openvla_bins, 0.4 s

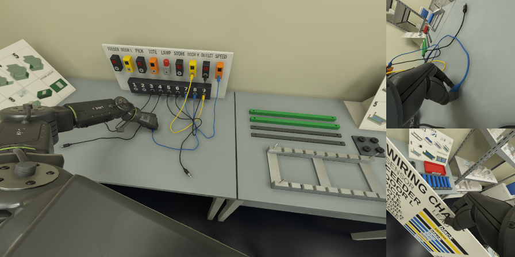R 760 263 130, -16 65 74, 80 -35 48, 0, tips 12 34 104, 17 44 105, 3 43 104, -11 41 102, -23 41 91. L -192 0 822, 3 34 94, -99 -10 7, 3, tips 12 -27 104, 13 -49 106, 5 -37 55, -8 -35 49, -18 -34 45. Base. Head 23 54. Camera 1533, 0 -58 -81

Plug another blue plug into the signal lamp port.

128 128 128 128 128 128 0 128 128 128 128 128 128 128 128 128 128 128 128 128 128 128 129 130 128 193 137 124 0 128 129 129 128 126 129 128 128 129 128 129 129 128 129 129 128 128 128 128 128
